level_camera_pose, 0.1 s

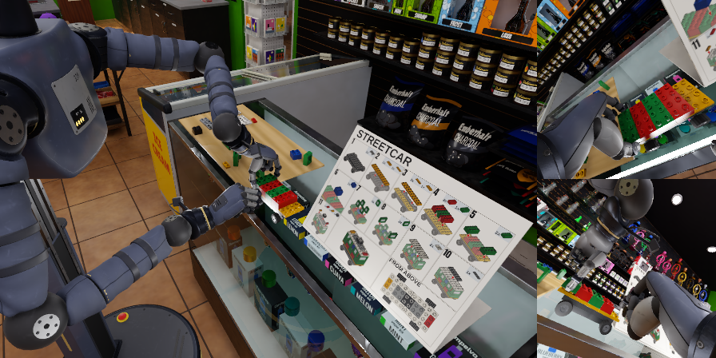R -24 594 737, 78 50 39, 45 -87 22, 0, tips 21 44 80, 18 47 124, 6 43 74, -10 40 66, -22 39 60. L -10 618 868, 0 100 -1, -82 -1 -57, 38, tips 14 -11 124, 16 -83 125, 6 -45 64, -10 -43 57, -22 -42 51. Base. Camera 674, 0 58 82, 100 0 0
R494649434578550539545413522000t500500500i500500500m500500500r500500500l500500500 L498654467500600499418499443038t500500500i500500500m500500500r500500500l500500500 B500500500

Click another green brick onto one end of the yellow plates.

R502648440578550539545413523000t500501500i499501501 L498655467500600499418499443023t503461490i504539490m500500499
